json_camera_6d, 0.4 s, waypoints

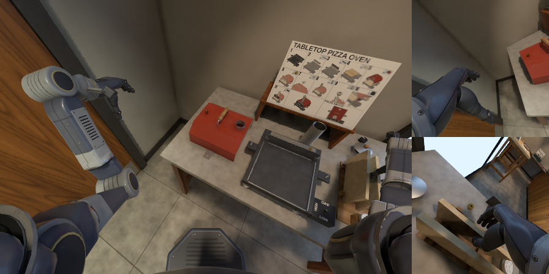R 736 181 669, -7 56 83, 92 35 -16, 34, tips 15 22 124, 20 72 126, 4 71 125, -13 72 122, -28 74 109. L -295 -126 574, 4 42 91, -17 90 -41, 96, tips 15 12 123, 21 -106 124, 4 -106 125, -13 -107 122, -28 -104 102. Base. Head 0 53. Camera 763, 0 -59 -80
{"right": {"position": [0.736, 0.181, 0.669], "rotation": [0.378, -0.751, 0.541, 0.923, 0.350, -0.160], "gripper": 0.034, "thumb": [0.015, 0.022, 0.124], "index": [0.020, 0.072, 0.126], "middle": [0.004, 0.071, 0.125], "ring": [-0.013, 0.072, 0.122], "little": [-0.028, 0.074, 0.109]}, "left": {"position": [-0.295, -0.126, 0.574], "rotation": [0.985, 0.139, -0.103, -0.169, 0.898, -0.407], "gripper": 0.096, "thumb": [0.015, 0.012, 0.123], "index": [0.021, -0.106, 0.124], "middle": [0.004, -0.106, 0.125], "ring": [-0.013, -0.107, 0.122], "little": [-0.028, -0.104, 0.102]}, "base": [0.000, 0.000, 0.000], "head": [0.001, 0.932]}

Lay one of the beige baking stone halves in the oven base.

{"right": {"position": [0.735, 0.188, 0.680], "rotation": [0.378, -0.752, 0.539, 0.923, 0.349, -0.161], "gripper": 0.034, "thumb": [0.015, 0.022, 0.124], "index": [0.020, 0.071, 0.126], "middle": [0.004, 0.071, 0.125], "ring": [-0.013, 0.072, 0.122], "little": [-0.028, 0.073, 0.110]}, "left": {"position": [-0.295, -0.126, 0.574], "rotation": [0.985, 0.139, -0.104, -0.169, 0.898, -0.406], "gripper": 0.096, "thumb": [0.015, 0.012, 0.123], "index": [0.021, -0.106, 0.124], "middle": [0.004, -0.106, 0.125], "ring": [-0.013, -0.107, 0.122], "little": [-0.028, -0.104, 0.102]}, "base": [0.000, 0.000, 0.000], "head": [0.003, 0.931]}
